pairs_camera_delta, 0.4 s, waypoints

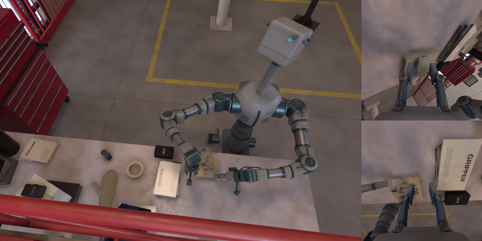R 58 296 1278, 1 53 85, -99 -10 7, 35. L 228 336 1374, -65 19 73, -75 -11 -65, 36. Base. Camera 1727, -1 -54 -84

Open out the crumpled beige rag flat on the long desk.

R: position x=+1 y=+1 z=-1 rotation rx=+0.1 ry=-0.1 rz=+0.2 | L: position x=-2 y=+2 z=+6 rotation rx=-0.7 ry=+0.0 rz=-0.1 | base forward=+0 left=+0 turn_left=+0.0
